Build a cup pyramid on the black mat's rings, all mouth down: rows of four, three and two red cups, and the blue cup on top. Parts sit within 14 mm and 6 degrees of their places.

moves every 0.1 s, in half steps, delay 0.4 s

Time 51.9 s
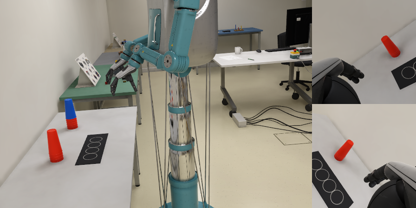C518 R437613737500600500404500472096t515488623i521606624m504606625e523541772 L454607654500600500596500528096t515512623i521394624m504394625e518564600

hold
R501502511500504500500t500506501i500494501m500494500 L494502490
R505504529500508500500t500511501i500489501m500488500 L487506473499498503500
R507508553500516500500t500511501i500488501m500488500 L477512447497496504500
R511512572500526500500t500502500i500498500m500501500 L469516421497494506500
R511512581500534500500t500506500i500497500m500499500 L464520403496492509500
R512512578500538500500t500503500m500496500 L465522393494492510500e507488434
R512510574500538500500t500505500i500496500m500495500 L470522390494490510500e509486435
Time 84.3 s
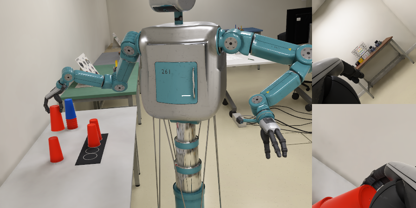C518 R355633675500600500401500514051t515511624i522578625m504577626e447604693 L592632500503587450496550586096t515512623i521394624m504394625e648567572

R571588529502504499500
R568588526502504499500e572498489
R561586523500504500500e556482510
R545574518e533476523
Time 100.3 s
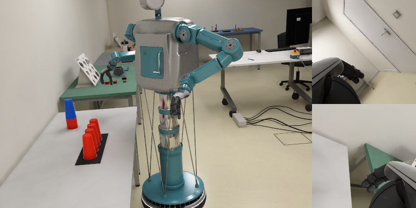C518 R401642857500600500419500559072t515503625i522590625m504590625e492589858 L516632621483587453531550581096t515512623i521394624m504394625e596567662

hold
hold
hold
hold
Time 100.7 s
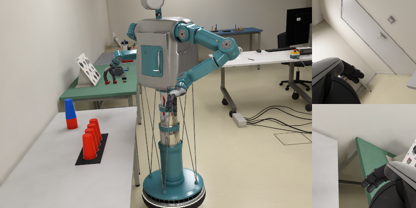C518 R405642870500600500421500562072t515503625i522590625m504590625e496589870 L512632631481587454533550580096t515512623i521394624m504394625e593567671

hold
hold
hold
R498500497
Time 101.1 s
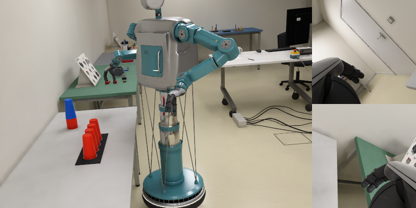C518 R405642870500600500421500562072t515503625i522590625m504590625e496589871 L512632631481587454533550580096t515512623i521394624m504394625e593567672

R488498486500496500500
R474498471500492500500
R454496448500486500500e454544487
R436494428500480500500e432552485
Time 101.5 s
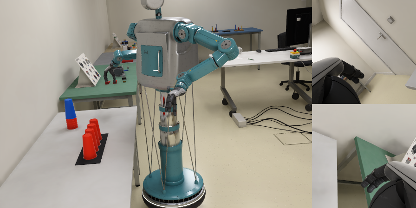C518 R405642871500600500421500562072t515503625i522590625m504590625e496589871 L512632631481587454533550580096t515512623i521394624m504394625e593566672

R428494417500472500500
R424494414500468500500
R424494414500464500500
R424492414500462500500
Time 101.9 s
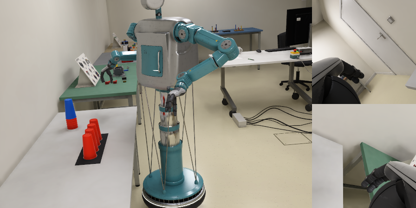C518 R398641862500600500417500556072t515503625i522590625m504590625e491594871 L512632631481587454533550580096t515512623i521394624m504394625e593567672

R427492415498460501500e405498503
R428492417498460501500e406492500
R429494418498462501500e407490493
R428494417498462501500
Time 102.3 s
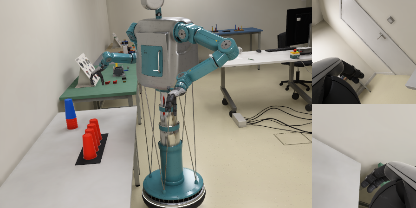C518 R382640845500600501406500534072t515503625i522590625m504590625e472600870 L512632631481587454533550580096t515512623i521394624m504394625e593566672

R427492415498462501500
R423492412498464501500
R423494412498466501500
R423494412498470501500
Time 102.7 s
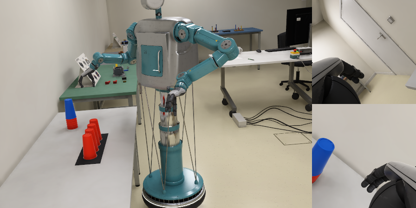C518 R367638827500600501400500507072t515503625i522590625m504590625e452599870 L512632631481587454533550580096t515512623i521394624m504394625e593566672

R428500417498476501500
R435508424498484501500
R455518445498492501500
R474522466
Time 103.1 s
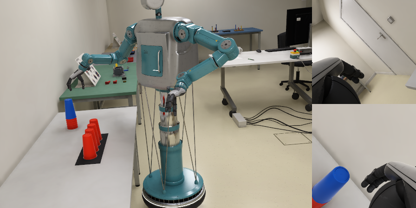C518 R351637809500600501402500481072t515503625i522590625m504590625e431597863 L512632631481587454533550580096t515512623i521394624m504394625e593567672

R491518484
hold
hold
hold
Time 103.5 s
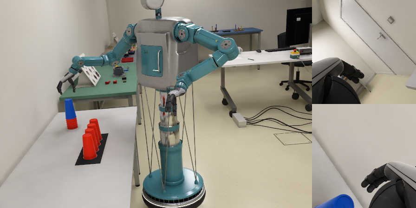C518 R339639796500600501404501472072t515503625i522590625m504590625e418596850 L512632631481587454533550580096t515512623i521394624m504394625e593567672

R500518500t500502500i500497500m500497500
R498538501t500504500i500495500m500495500
R500562500t500504500i500495500m500495500
R500574500t500504500i500495500m500495500
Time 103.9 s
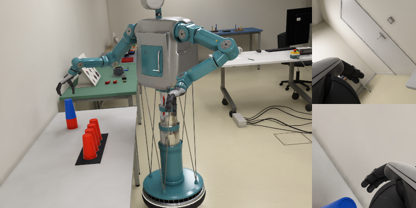C518 R339641794500600500404500472072t515503625i522590625m504590625e418597848 L512632631481587454533550580096t515512623i521394624m504394625e593566672

R500568500t500504500i500495500m500495500
R500548500t500504500i500495500m500495500
R500524500t500504500i500495500m500495500
Rt500504500i500495500m500495500
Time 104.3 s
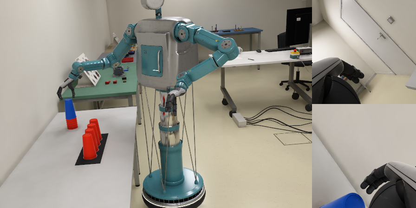C518 R338650794500600500404500472064t515507625i521585625m504586625e419599847 L512632631481587454533550580096t515512623i521394624m504394625e593566672

R500500500t500499500i500495500m500495500
Ri499500500m500495500
Rt500503500i500499500m500500499
Rt500507500i500498500m500501500
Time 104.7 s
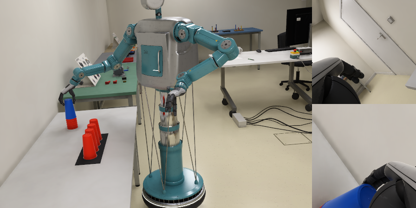C518 R338659794500600500404500472054t515510625i521579625m504579625e421602844 L512632631481587454533550580096t515512623i521394624m504394625e593566672

hold
Ri500497500m500499500
Rm500498500
R500494500
R500482500
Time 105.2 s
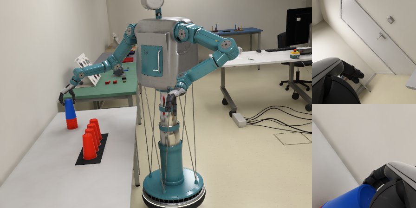C518 R338659794500600500404500472052t515511625i521578626m504578625e421602843 L512632631481587454533550580096t515512623i521394624m504394625e593566672

R500458500
R500434500
R498410501
R500396500
R500390500
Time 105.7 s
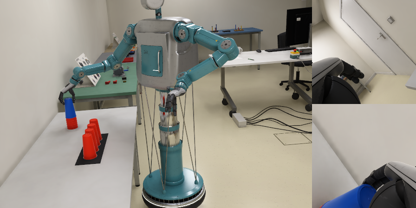C518 R338656794500600500404500472052t515511625i521578626m504578626e420602844 L512632631481587454533550580096t515512623i521394624m504394625e593566672

R499390498
R504404491499498498500
R516426480499496498500
R531454462500494500500
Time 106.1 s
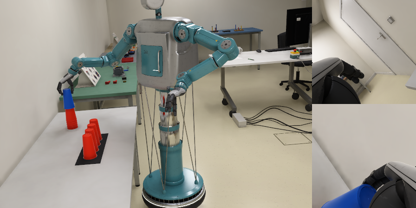C518 R338637794499600500404499472052t515511625i521578626m504578626e418597848 L512632631481587454533550580096t515512623i521394624m504394625e593566672

R547480441500490500500
R555510430499490498500
R555532430499488498500
R546558440500488500500
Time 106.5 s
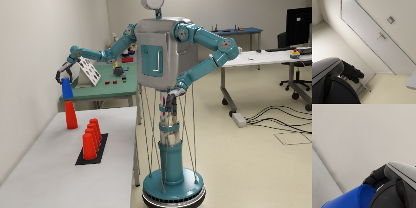C518 R341619791500600500405500470052t515511625i521578626m504578626e413591850 L512632631481587454533550580096t515512623i521394624m504394625e593566672

R535584455500486500500
R525602470500486500500
R518608479500486500500
R515610482500486500500
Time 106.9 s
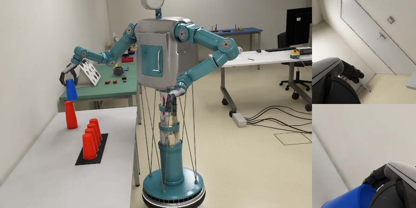C518 R352622778500600500407500462052t515511625i521578626m504578626e413595845 L512632631481587454533550580096t515512623i521394624m504394625e593567672

R514612483500488500500
R514610483500490500500
R513604486500492500500
R510586490t501505499i499496499m500498499
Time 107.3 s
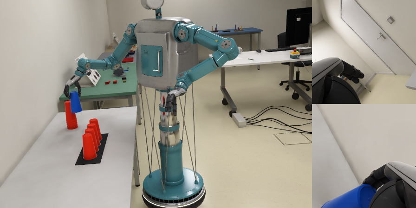C518 R356643771500600500412500453052t515511625i521578626m504578626e419602842 L512632631481587454533550580096t515512623i521394624m504394625e593566672

R505560493
R503534496498500501500
R502514499
hold
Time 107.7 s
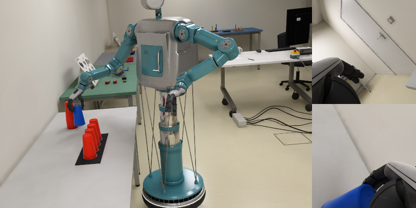C518 R359665768501600500415501447052t515511625i521578626m504578626e424607838 L512632631481587454533550580096t515512623i521394624m504394625e593566672

hold
R497516499
R495530498
R496530497
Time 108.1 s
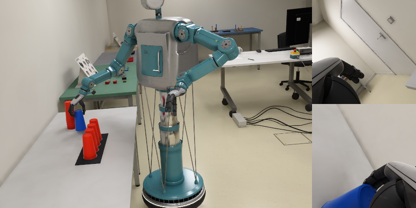C518 R360672767500600500415500447051t516511624i521577625m504577625e426609835 L512632631481587454533550580096t515512623i521394624m504394625e593566672

R497522499
hold
hold
R500500500
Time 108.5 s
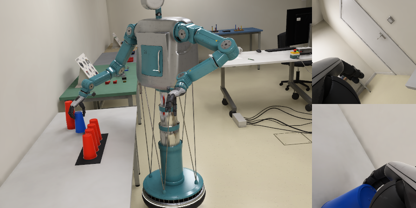C518 R359676767500600500415500447051t516511624i521577625m504577625e426610833 L512632631481587454533550580096t515512623i521394624m504394625e593566672

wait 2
Rt500503500i500499500m500499500
Rt500501500i500499500m500499500
Rt500499500i500501500m500501500
Rt500498500i500502500m500502500
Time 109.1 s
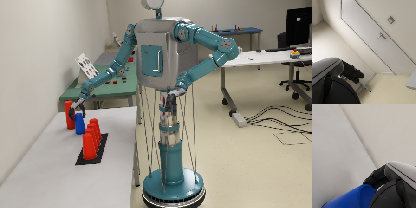C518 R359678767500600500415500447052t516510624i521578625m504577625e427610832 L512632631481587454533550580096t515512623i521394624m504394625e593566672

Rt500498500i500503500m500503500
Rt500497500i500503500m500503500
Rt500493500i500509500m500510500
Rt500494500i500509500m500510500
Rt500497500
Ri500503500
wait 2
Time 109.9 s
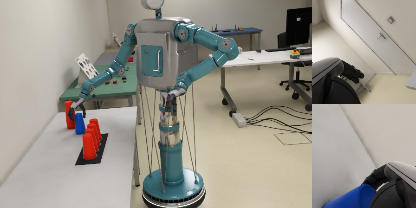C518 R359678767500600500415500447066t516505624i521586625m504585625e427610832 L512632631481587454533550580096t515512623i521394624m504394625e593566672

R500490500
R500472500
R500444500500502500500
R498416501500504500500e484482529
R495398507500508500500
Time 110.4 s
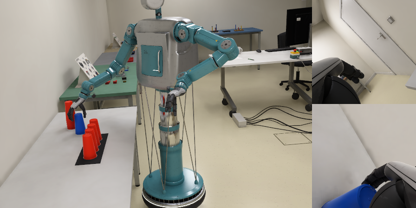C518 R359678767500600500415500447072t515503624i521590625m504590625e427610832 L512632631481587454533550580096t515512623i521394624m504394625e593566672

R490392515502514499500
R481404524502516499500
R473424534500516500500
R460450552500516500500
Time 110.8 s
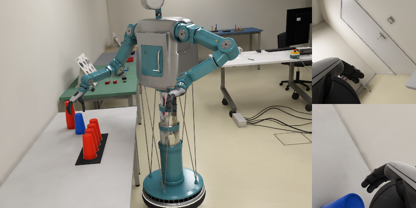C518 R359664767500600500414499449072t515503624i521590625m504590625e425608836 L512632631481587454533550580096t515512623i521394624m504394625e593566672

R447472573502518499500
R438492585502518499500
R438508585500516500500
R449520568500512500500
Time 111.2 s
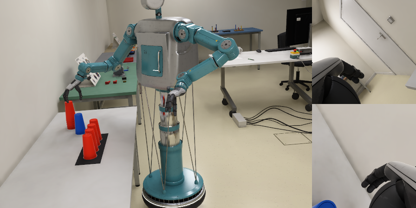C518 R354646773499600500409499459072t515503624i521590625m504590625e421604841 L512632631481587454533550580096t515512623i521394624m504394625e593566672

R467526544
R484522520
R493512508
hold
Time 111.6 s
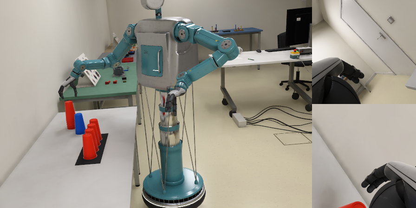C518 R342645790500600500404500471072t515503624i521590625m504590625e419599847 L512632631481587454533550580096t515512623i521394624m504394625e593566672

hold
hold
hold
R500514500t500505500i500497500m500497500
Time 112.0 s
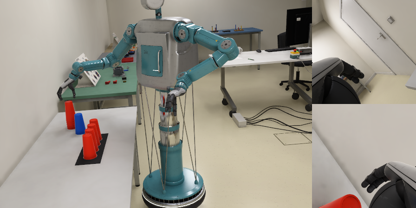C518 R339648795500600500404500472072t515503624i521590625m504590625e419598847 L512632631481587454533550580096t515512623i521394624m504394625e593566672

R500530500t500507500i500495500m500495500
R499548498i500495500m500495500
R499558498498500501500t500506500i500495500m500495500
R500550500t500505500i500495500m500495500
R500536500t499505500i500495500m500495500
R500518500t499504500i500495500m500495500
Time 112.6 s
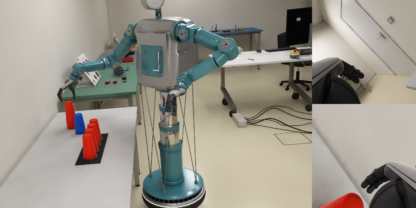C518 R339651795500600501404500472066t516507624i521587625m504587625e419599846 L512632631481587454533550580096t515512623i521394624m504394625e593566672

R500508500t500499500i500495500m500495500
Rt500501500i501500500m501500500
Rt500506500i500498500m500500499
hold
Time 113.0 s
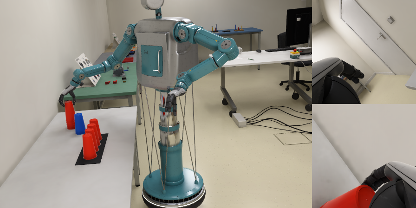C518 R339661794500600500404500472054t515513624i521581625m504581625e420602843 L512632631481587454533550580096t515512623i521394624m504394625e593566672

Rm500499500
hold
Ri500497500
hold
R500494500
R500482500
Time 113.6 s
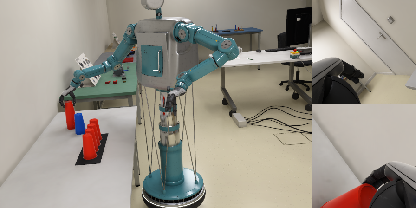C518 R339662794500600500404500472052t515513624i521580625m504580625e421602843 L512632631481587454533550580096t515512623i521394624m504394625e593566672

R498458501
R500432500
R500408500
R500394500
R499390498
R499392498
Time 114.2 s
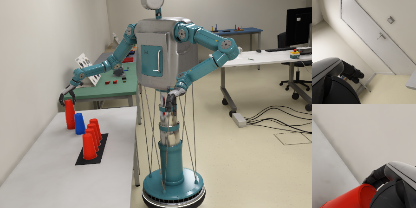C518 R339658794500600500404500472052t515513624i521580626m504580625e420601844 L512632631481587454533550580096t515512623i521394624m504394625e593566672

R503404489499498498500
R512426473499494498500
R524450450500492500500
R537472424500490500500
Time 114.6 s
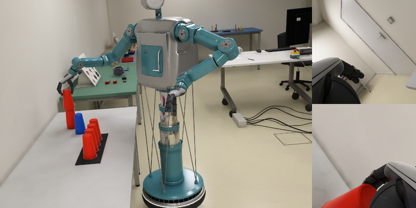C518 R339637794499600500404499472052t515513624i521580626m504580625e417596849 L512632631481587454533550580096t515512623i521394624m504394625e593566672

R545492404500490500500
R548506397500488500500
R548512397500484500500t501504500
R550512396500484500500
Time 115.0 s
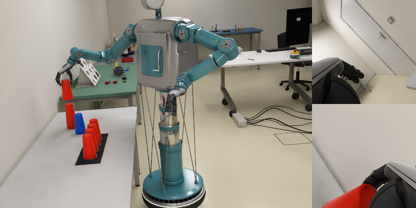C518 R341621789500600499405500469052t515513624i521580626m504580625e412591849 L512632631481587454533550580096t515512623i521394624m504394625e593566672

R550514396499484498500
R550514396499482498500
R548516397500482500500
R548514397500482500500
